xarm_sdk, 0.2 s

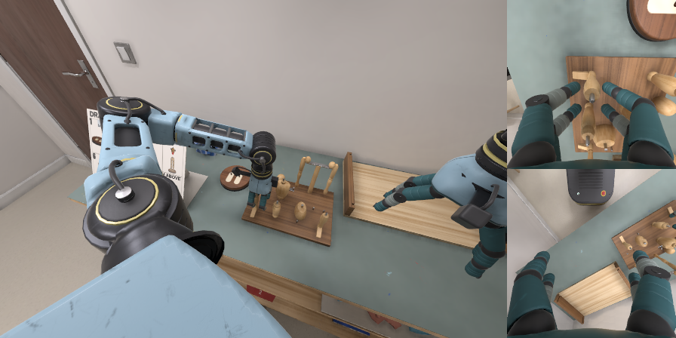R 411 7 325, 0 0 -100, 0 100 0, 112, tips 19 -66 131, 19 66 131, -19 66 131, -19 -66 131. L 351 339 80, 0 0 -100, 84 54 0, 29, tips 19 22 131, 19 -23 131, -19 -23 131, -19 23 131. Base. Head 52 46. Camera 103 65 607, 43 55 -72, 78 -62 0
right.set_servo_cartesian([411.4, 6.6, 325.0, -179.8, -0.1, -180.0])
right.set_gripper_position(850)
right.move_thumb(18.6, -65.8, 131.2)
right.move_index(18.6, 65.7, 131.2)
right.move_middle(-18.6, 65.7, 131.2)
right.move_ring(-18.6, -65.7, 131.2)
left.set_servo_cartesian([350.5, 339.2, 79.6, 179.8, 0.0, 123.0])
left.set_gripper_position(221)
left.move_thumb(18.6, 22.2, 130.8)
left.move_index(18.6, -23.0, 131.0)
left.move_middle(-18.6, -23.0, 131.0)
left.move_ring(-18.6, 22.7, 131.0)
base.move(0.0, 0.0, 0.0)
head.move(51.6, 45.7)

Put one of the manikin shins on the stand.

right.set_servo_cartesian([411.3, 6.5, 325.0, -179.8, 0.0, -180.0])
left.set_servo_cartesian([350.6, 339.3, 79.7, 179.8, 0.0, 123.0])
left.set_gripper_position(106)
left.move_thumb(18.6, 16.4, 130.3)
left.move_index(18.6, -15.3, 130.9)
left.move_middle(-18.6, -15.3, 130.9)
left.move_ring(-18.6, 14.7, 130.8)
base.move(0.0, 0.2, 0.0)
head.move(51.5, 45.7)
